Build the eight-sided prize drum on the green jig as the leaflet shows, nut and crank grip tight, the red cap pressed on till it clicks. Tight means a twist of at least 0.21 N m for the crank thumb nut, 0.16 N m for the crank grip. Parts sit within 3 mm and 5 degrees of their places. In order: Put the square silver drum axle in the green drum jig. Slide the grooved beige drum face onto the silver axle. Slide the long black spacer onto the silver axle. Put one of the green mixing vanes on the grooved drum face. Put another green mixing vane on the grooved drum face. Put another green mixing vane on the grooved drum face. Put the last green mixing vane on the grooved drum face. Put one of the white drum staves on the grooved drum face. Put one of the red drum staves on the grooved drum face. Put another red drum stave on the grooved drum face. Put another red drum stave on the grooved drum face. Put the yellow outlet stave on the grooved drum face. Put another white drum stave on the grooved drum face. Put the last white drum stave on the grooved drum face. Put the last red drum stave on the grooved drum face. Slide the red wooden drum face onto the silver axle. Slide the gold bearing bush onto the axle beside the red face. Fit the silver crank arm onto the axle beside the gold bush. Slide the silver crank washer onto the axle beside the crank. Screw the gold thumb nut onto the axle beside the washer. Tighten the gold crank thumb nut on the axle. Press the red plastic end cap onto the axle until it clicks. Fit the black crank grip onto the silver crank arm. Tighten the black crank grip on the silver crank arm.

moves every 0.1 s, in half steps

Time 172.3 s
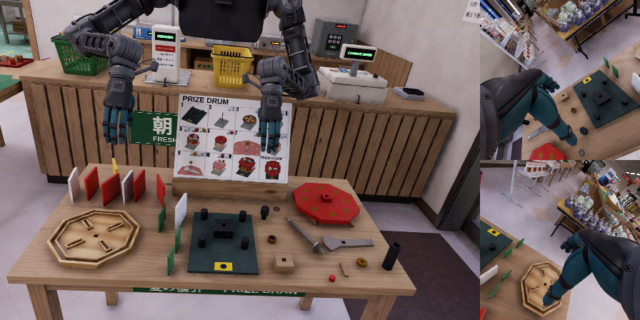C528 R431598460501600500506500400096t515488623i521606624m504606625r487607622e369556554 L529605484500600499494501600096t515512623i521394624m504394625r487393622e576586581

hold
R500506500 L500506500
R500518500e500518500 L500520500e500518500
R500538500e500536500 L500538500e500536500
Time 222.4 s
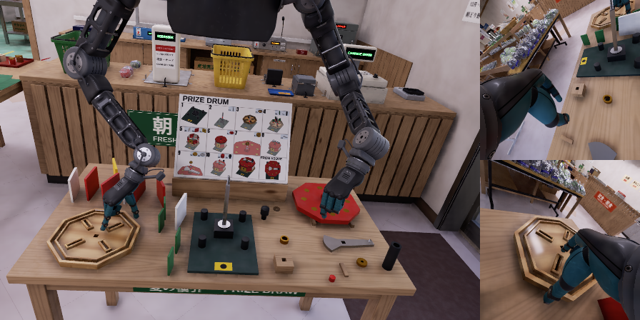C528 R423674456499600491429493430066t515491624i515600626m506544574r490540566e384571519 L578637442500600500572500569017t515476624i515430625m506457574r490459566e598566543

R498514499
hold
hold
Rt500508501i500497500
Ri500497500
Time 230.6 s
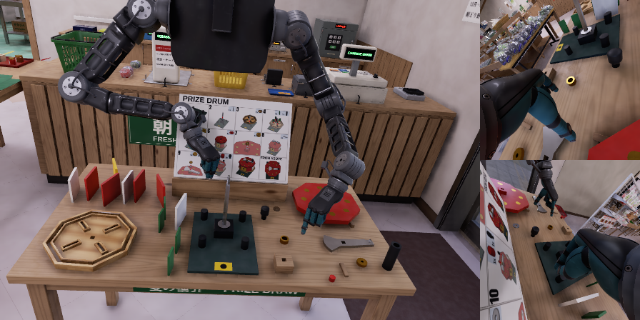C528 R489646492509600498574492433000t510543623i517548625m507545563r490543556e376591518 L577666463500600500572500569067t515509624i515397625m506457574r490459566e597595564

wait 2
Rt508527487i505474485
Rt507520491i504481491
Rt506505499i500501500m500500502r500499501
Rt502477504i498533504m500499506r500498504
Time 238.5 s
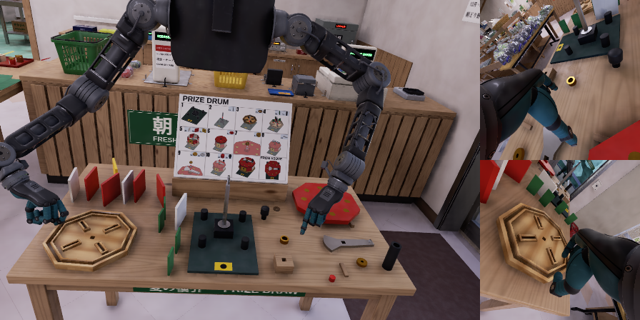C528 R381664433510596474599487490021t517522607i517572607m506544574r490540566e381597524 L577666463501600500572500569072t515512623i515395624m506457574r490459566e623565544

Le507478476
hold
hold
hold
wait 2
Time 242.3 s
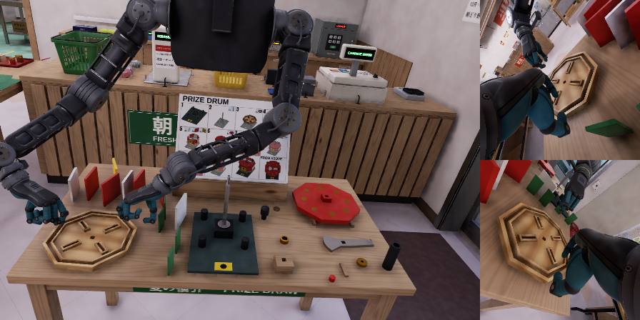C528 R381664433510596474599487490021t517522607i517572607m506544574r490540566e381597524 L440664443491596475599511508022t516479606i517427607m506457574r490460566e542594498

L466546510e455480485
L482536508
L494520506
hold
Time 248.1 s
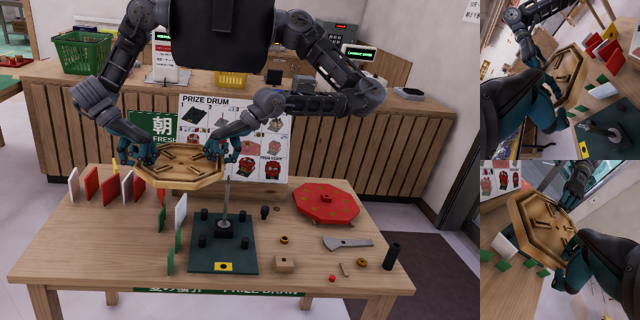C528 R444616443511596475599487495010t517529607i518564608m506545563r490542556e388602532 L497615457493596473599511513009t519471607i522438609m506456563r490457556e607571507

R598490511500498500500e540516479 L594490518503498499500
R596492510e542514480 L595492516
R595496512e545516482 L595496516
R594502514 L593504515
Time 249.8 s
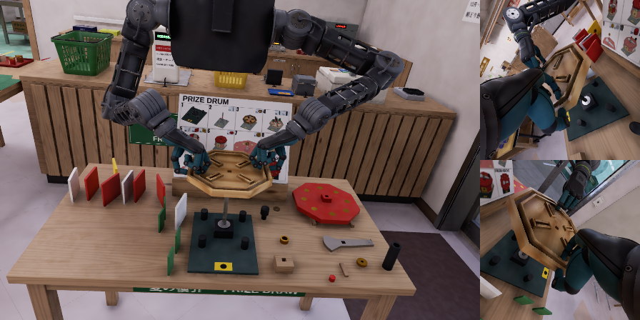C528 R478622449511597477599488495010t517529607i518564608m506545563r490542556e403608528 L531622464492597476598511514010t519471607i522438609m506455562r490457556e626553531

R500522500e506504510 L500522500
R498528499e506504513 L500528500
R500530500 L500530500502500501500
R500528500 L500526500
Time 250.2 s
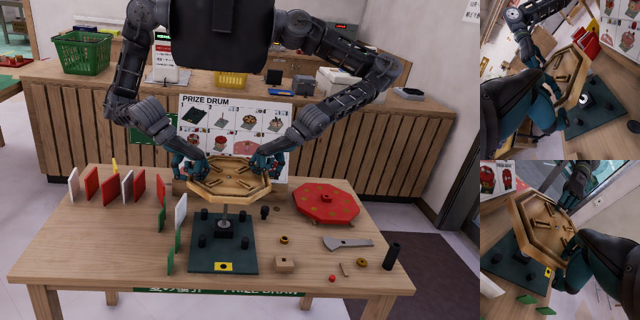C528 R478628449511597477599488495010t517529607i518564608m506545563r490542556e404609530 L531628464492597476598511514010t519471607i522438609m506455562r490457556e625556530

R500522500 L500522500
R500516500 L500516500
R500512500 L500512500
R500512500 L500512500
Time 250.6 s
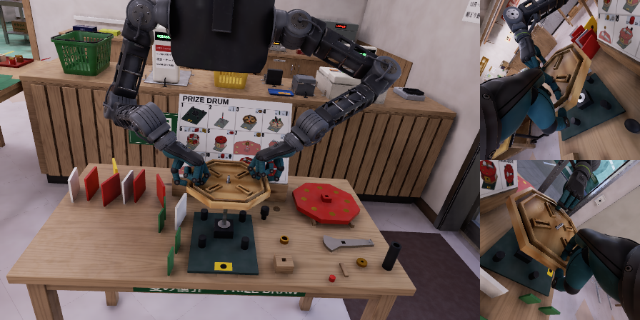C528 R478632449511597477599488495010t517529607i518564608m506545563r490542556e404609531 L531632464492597476598512513010t519471607i522438609m506455562r490457556e624557530

R500512500 L500512500
R500510500 L500510500
R500508500 L500506500
Lt503486493
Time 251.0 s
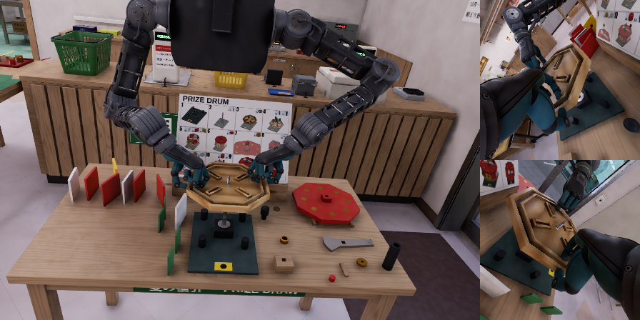C528 R478634449511597477599488495010t517529607i518564608m506545563r490542556e404609532 L531634464492597476598511513010t519471607i522438609m506455562r490457556e624558529

hold
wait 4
L501498498
hold
hold
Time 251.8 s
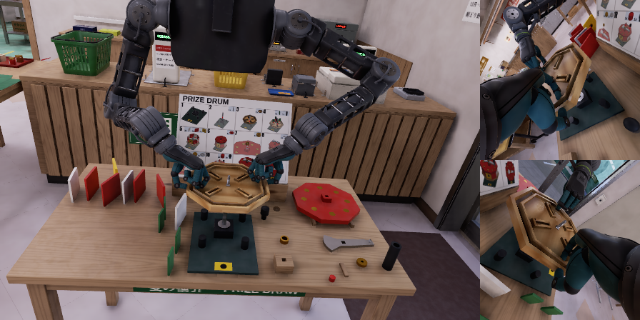C528 R478634449511597477599488495010t517529607i518564608m506545563r490542556e403609532 L531634464492597476598511513010t520471607i522438609m506455562r490457556e624558529

Lt503486492i499518489
hold
R500500500 L500500500i500517490
R500510500 L500510500
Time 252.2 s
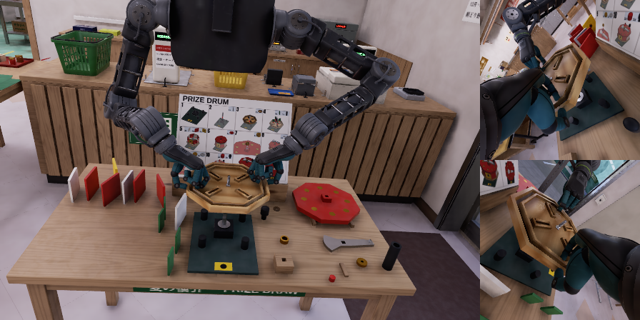C528 R478634449511597477599488495010t517529607i518564608m506545563r490542556e404609532 L531634464492597476599511513010t519471608i518437609m506455562r490457556e624558529

R500524500 L500524500i503516490
R500540500 L500540500
R500550500 L501550498
R500554500 L501554498e491518492
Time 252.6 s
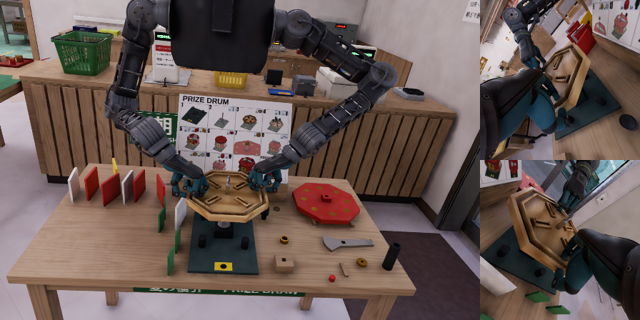C528 R478643448511597477599488495010t517529607i518563608m506545563r490542556e404609533 L531643464492597476599511513010t519471607i518437609m506455562r490457556e622562528

R500554500 L500554500
R501554503e512504512 L501554498
R501556503 L500556500
R501556503 L502554501
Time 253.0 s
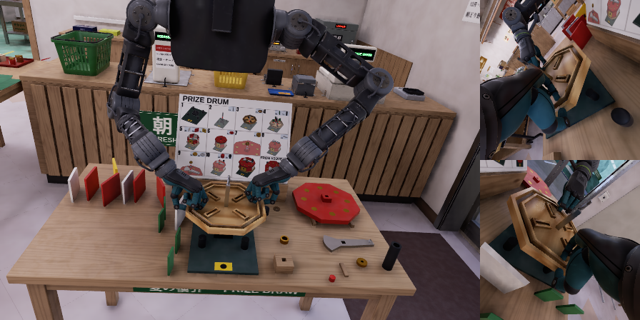C528 R478655449511597477599488495010t517529607i518563608m506545563r490542556e405610535 L531654464492597476599512513010t519471607i518437609m506455562r490457556e619566526

R500554500 L500554500
R500550500 L501550498
R500546500 L501546498
R500536500 L500536500
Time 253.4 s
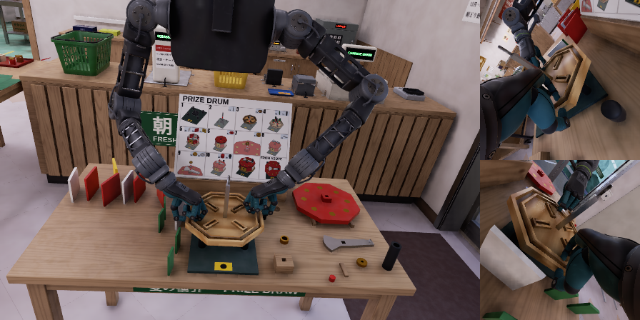C528 R478665449511597477599488495010t517529607i518563608m506545563r490542556e406610535 L531664464492597476599512513010t519471607i518437609m506455562r490457556e616571525

R500526500 L500526500
R500518500 L501518498
R500514500 L501514498t502486493i503517490
R500508500 L501508498
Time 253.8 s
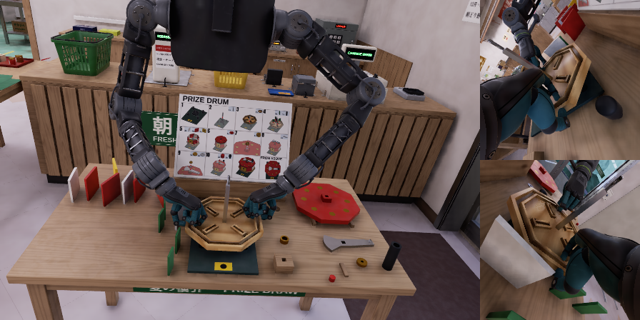C528 R478668448511597477599488495010t517529607i518563608m506545563r490542556e407610535 L531668464492597476599512513010t519472608i518437609m506455562r490457556e614574525

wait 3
R500502500t501511496i502488494
Rt501504498i501496498
Rt500499500i500501500
Rt500496501i500503500
Rt499494500i499505500
Rt498488500i498515499m500499505r500499504
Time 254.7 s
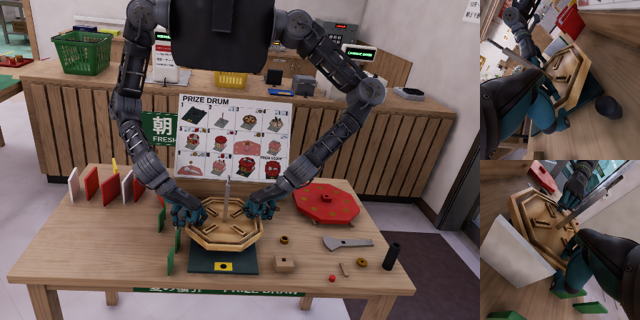C528 R478669449511597477599488495015t517526607i518566608m506545563r490542556e407610535 L531668464492597476599512513010t519472608i518438609m506455562r490457556e614574525

Rt498490501i498516499m500498507r500499505
Rt500494500m500498507r500499505
Ri500501500m500500506r500499505
Rt501500499i500497501m500501504r500499505
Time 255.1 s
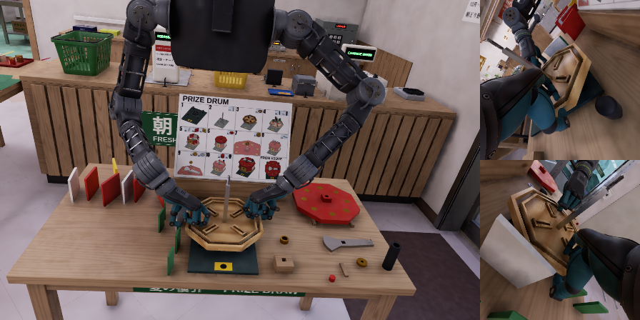C528 R478669449511597477599488495030t516516607i516581607m506543571r490541562e407610535 L531668464492597476599512513010t519472608i518438609m506455562r490457556e614574525

R501496498m500501503
R501484498 Lt501486493
R500468500
R498440499502504501500e495500504
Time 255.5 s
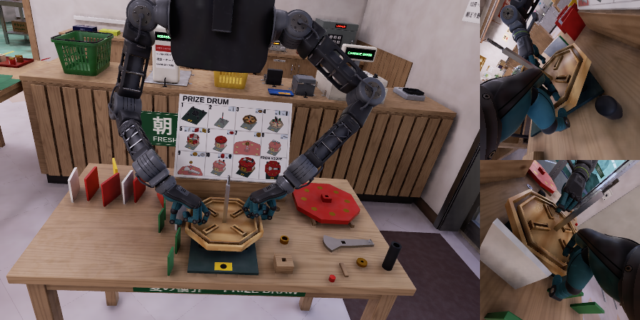C528 R478666448511597477599488495029t516516607i516578608m506544574r490540566e406610535 L531668464492597476598512513010t519472608i518438609m506455562r490457556e614574525

R495412497505508503500e495500504
R483396490510516503500e494498499
R464398486511524504500e490496494
R439414478514530504500e484494491
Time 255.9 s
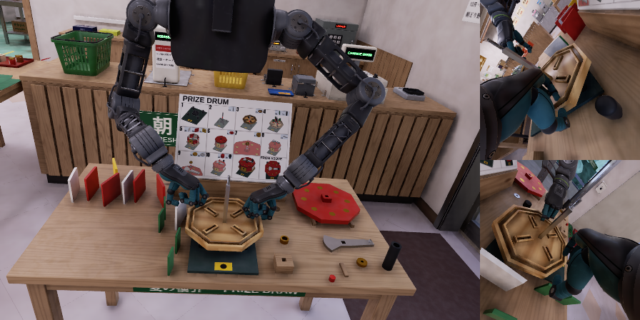C528 R474647447507598481598490484029t516516607i516578608m506544574r490540566e405610535 L531668464492597476598512513010t519472608i518438609m506455562r490457556e614574525

R418432470514530504500e478492487
R403452464517530503500
R397466463515530502500
R392478462515530502500
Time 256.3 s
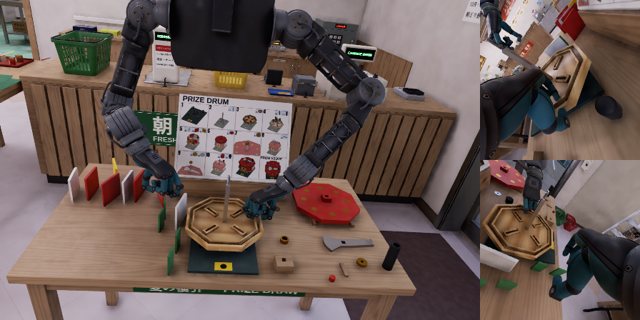C528 R459636442502599490594494465029t516516607i516578608m506544574r490540566e400608533 L531668464492597476598512513010t519472608i518438609m506455562r490457556e614574525

R392486462515530502500
R399496466512524500500e478490487
R411506471509516501500e483490490
R439518481504508500500e487494495
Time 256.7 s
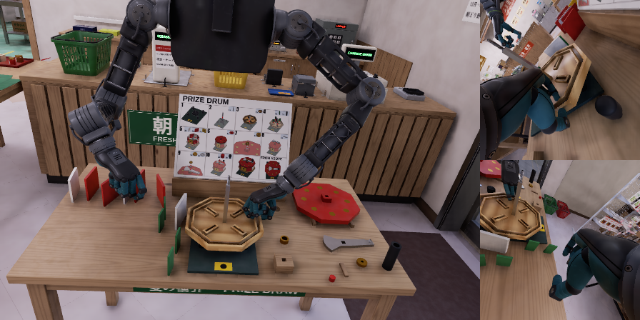C528 R435635435501600499585499447029t516516607i516578608m506544574r490540566e395605530 L531668464492597476598512513010t519472608i518438609m506455562r490457556e614574525

R468522488 Lt500486493i503517489
R490518497
hold
hold
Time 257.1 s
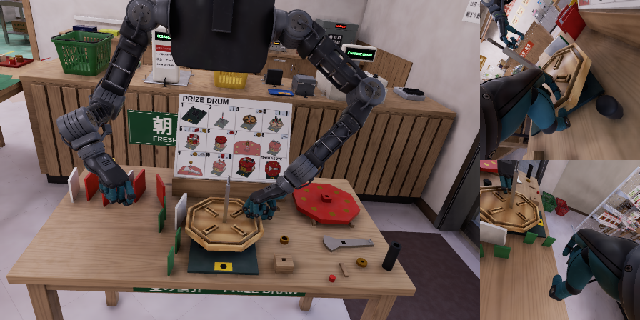C528 R431638433501600500584499446029t516516607i516578608m506544574r490540566e393605530 L531668463492597476598512514010t520471607i522438609m506455562r490457556e614574525

hold
L501502503t500493497i499510495
Lt500501500i500501500
Lt500503500i500498500
Lt500505500i501496500
Lt498510499i499488499m500501503r500501502
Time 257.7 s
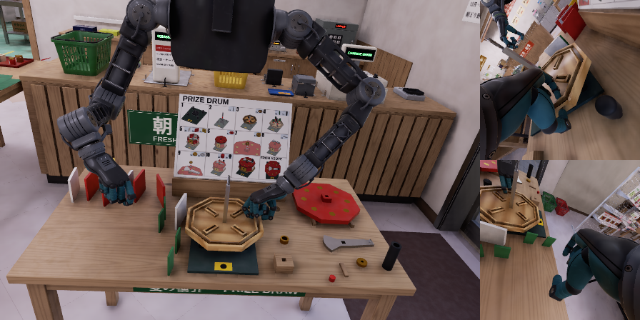C528 R431638433501600500584499446029t516516607i516578608m506544574r490540566e394605530 L531668464492597476598512514015t519475607i522435608m506455562r490457556e614574525

Lt496510500i498483499m500501506r500501505
Lt497507499i495483498r500501505
Li497495500m500500506r500501506
Li497502500m500500506r500501505
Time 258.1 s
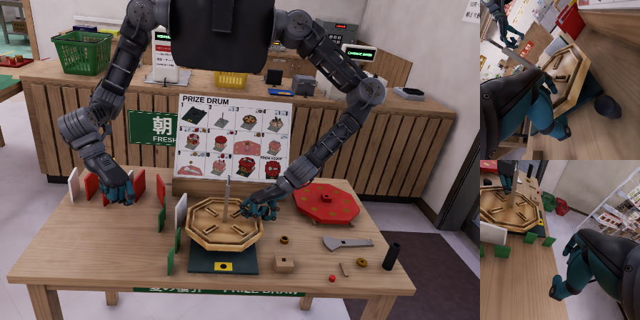C528 R431638433501600500584499446029t516516607i516578608m506544574r490540566e394605530 L531668464492597476598512514031t516484607i517419607m506456570r490459562e614574525

Lm500501505r500501504
L498494499
L498484499r500500501
L501474498m500500501r500500501
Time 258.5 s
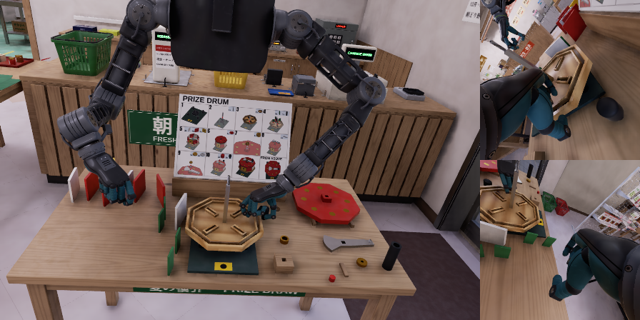C528 R431638433501600500584499446029t516516607i516578608m506544574r490540566e394605530 L531666464492597476598512513029t516484607i516422608m506457574r490460565e615574525

L503472499
L500478500
hold
hold
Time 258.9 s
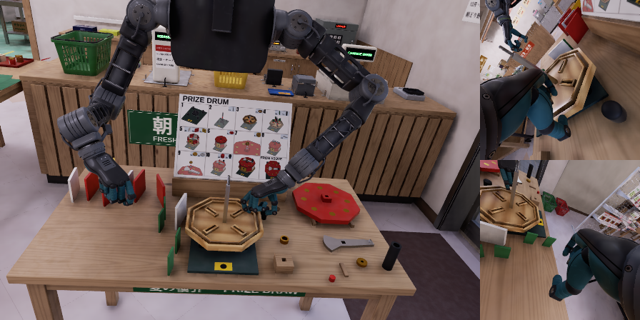C528 R431638433501600500584499446029t516516607i516578608m506544574r490540566e394605530 L531663464492597476598512514029t516484607i516422608m506457574r490460566e616571526

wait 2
Lt501502504i499497506
Lt503509512i498489514
Lt500518516i499479515
Lt498523512i500478509
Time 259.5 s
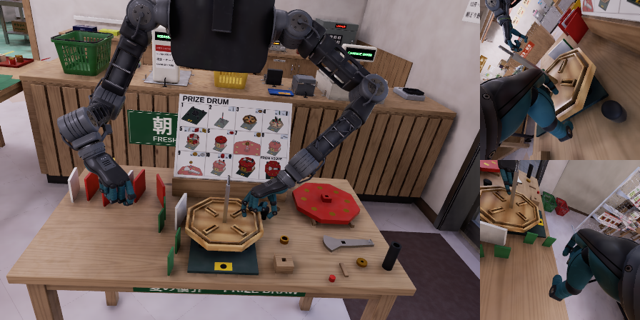C528 R431638433501600500584499446029t516516607i516578608m506544574r490540566e394605530 L531663464492597476598512514045t518493619i514409622m506457574r490460566e616571526

Lt498519504
Li501495500
Lt499504499
hold
hold
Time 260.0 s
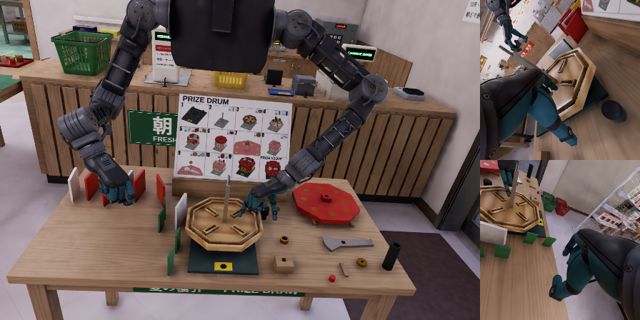C528 R431638433501600500584499446029t516516607i516578608m506544574r490540566e394605530 L531663464492597476598512514071t515512623i515395624m506457574r490460566e616571526

L502486501t500494501i500503501
L505468499t500483501i500511501
L520446493503492499500t500484501i500511501
L538434487507484500500t500487500i500513500
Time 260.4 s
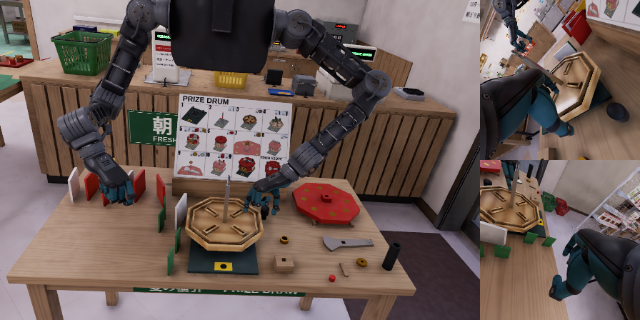C528 R431638433501600500584499446029t516516607i516578608m506544574r490540566e394605530 L534655463493597477598511517050t515496624i515406625m506457574r490460566e618568527

L563436479515470502500t500487500i500512500
L586448472521460503500t500493500i500513500
L600462468523452504500t500493500i500511500
L605474467522450506500t500496500i500505500
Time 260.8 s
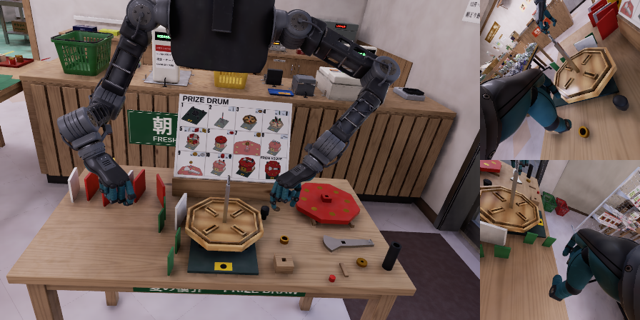C528 R431638433501600500584499446029t516516607i516578608m506544574r490540566e394605530 L551645458495599489589509546032t515486624i515421625m506457574r490460566e625558532

L608482466523450509500i500503500
L608486466522452510500t500499500i500503500
L610490467521452512500t501491499i501512499m500500498r500500498
L612492468520450514500t500496500i500505500m500500499r500500499
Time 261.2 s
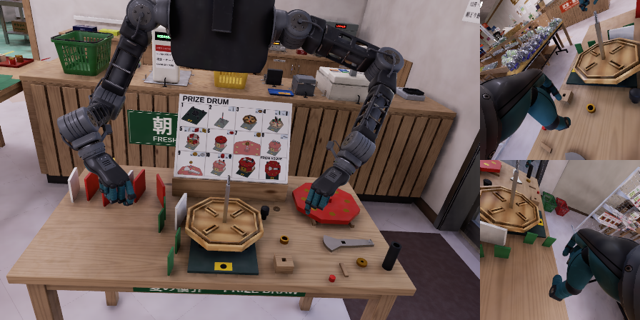C528 R431638433501600500584499446029t516516607i516578608m506544574r490540566e394605530 L573643452488599501567507574023t515480624i516429625m506457573r490460565e627551537

L612496468519450516500t500501500i499497500m500500501r500500501e507478509
L612496468516452516500m500500501r500500501
L613498466513452517500r500500501
L613500469512450519500i500498500
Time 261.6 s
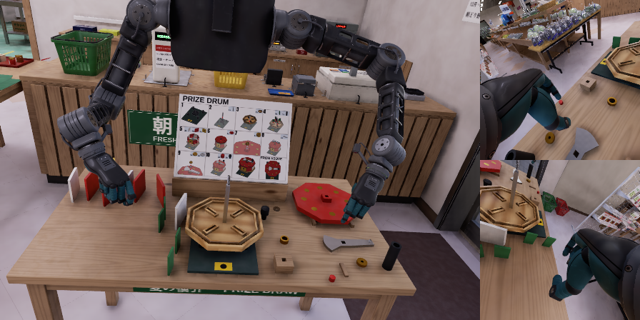C528 R431638433501600500584499446029t516516607i516578608m506544574r490540566e394605530 L593642447476597506541504591028t515483624i515424625m506457574r490460566e628548538

L612502471511450520500
L612504471510452522500
L611508470507454520500
L607512472506460517500
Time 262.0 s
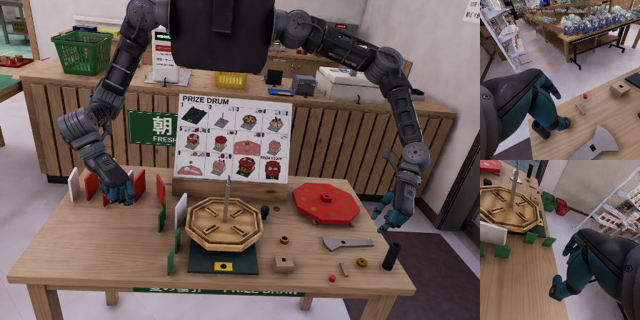C528 R431638433501600500584499446029t516516607i516578608m506544574r490540566e394605530 L618642440459591501504501600029t515484624i515423625m506457574r490460566e628551538

L597520473503472511500
L584530475501486505500
L554534483499494502500
L527532493
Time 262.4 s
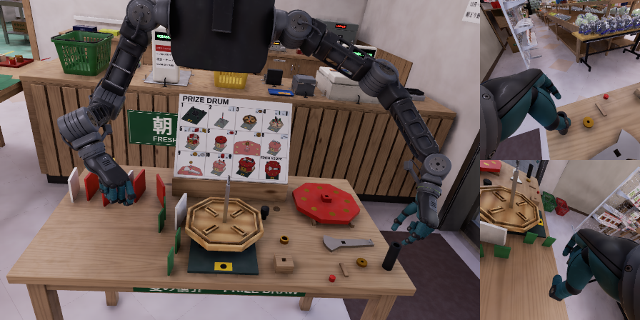C528 R431638433501600500584499446029t516516607i516578608m506544574r490540566e394605530 L632648435454589497494500600029t515484624i515423625m506457574r490460566e624560531

L510520499
hold
hold
hold
hold
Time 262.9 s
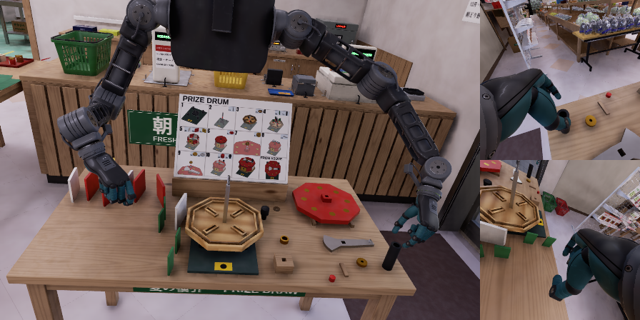C528 R431638433501600500584499446029t516516607i516578608m506544574r490540566e394605530 L633649435455589497494501600029t515484624i515423625m506457574r490460566e622562530

L500512500
L502524501
L499536502
L499538502
